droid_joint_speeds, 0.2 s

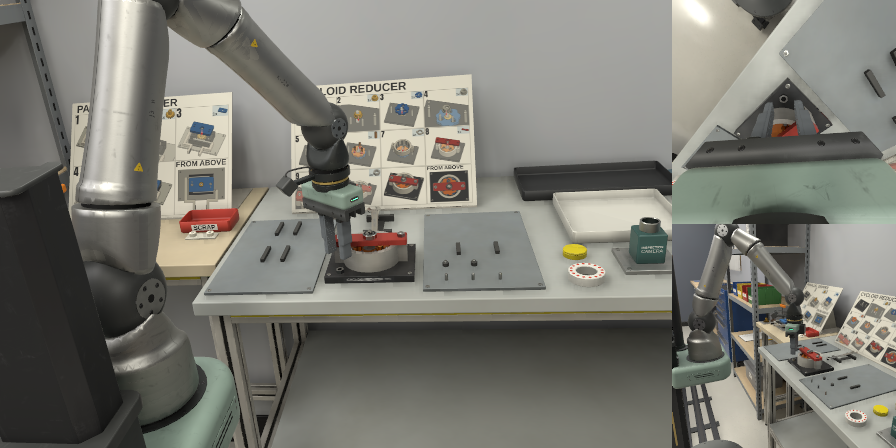R joints 19 15 -17 123 7 42 0, 375 -226 55, 1 0 -100, 65 76 0, 29. Torso joints 478. Base. Camera -603 -403 518, 91 16 -39, 14 -99 -10

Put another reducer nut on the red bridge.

[0.05, 0.21, 0.05, 0.09, 0.11, -0.29, -0.10, 0.73, 0.000, 0.000, 0.000, 0.00]
